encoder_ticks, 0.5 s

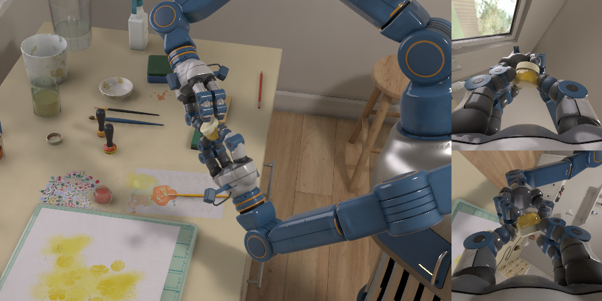R joints 60 40 32 82 19 77 -128, 463 -346 265, 17 85 -50, -5 51 86, 31, tips 0 -28 116, 15 26 117, -15 26 117. L joints -11 103 25 58 96 86 12, 464 -300 238, 4 -74 67, -6 67 74, 26, tips 0 25 116, 15 -23 117, -15 -23 117. Torso joints 179. Camera 1175 610 1142, -49 -61 -63, -80 60 5
2733,2506,2415,2976,2265,2919,590,31,0,-28,116,15,26,117,-15,26,117,1922,3216,2331,2712,3141,3028,2183,26,0,25,116,15,-23,117,-15,-23,117,179

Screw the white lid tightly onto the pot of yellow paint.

2733,2506,2414,2976,2264,2919,590,31,0,-28,116,15,26,117,-16,26,117,1922,3216,2331,2712,3141,3028,2183,11,0,20,114,13,-21,116,-13,-15,112,179
